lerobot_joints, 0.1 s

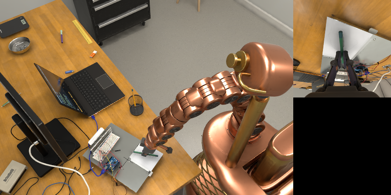R joints -70 10 -7 30 5 5 30, 242 471 63, 23 22 -95, -70 72 -1, 7. Torso joints 580. Camera -318 737 1356, 52 -29 -80, -55 -83 -6
{"j1.pos": -70.3, "j2.pos": 9.7, "j3.pos": -6.8, "j4.pos": 30.3, "j5.pos": 4.8, "j6.pos": 4.5, "j7.pos": 30.0, "grip.pos": 7, "t1.pos": 580.3}

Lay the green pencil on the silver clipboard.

{"j1.pos": -70.2, "j2.pos": 10.1, "j3.pos": -6.7, "j4.pos": 30.5, "j5.pos": 4.8, "j6.pos": 3.8, "j7.pos": 29.9, "grip.pos": 0, "t1.pos": 580.3}
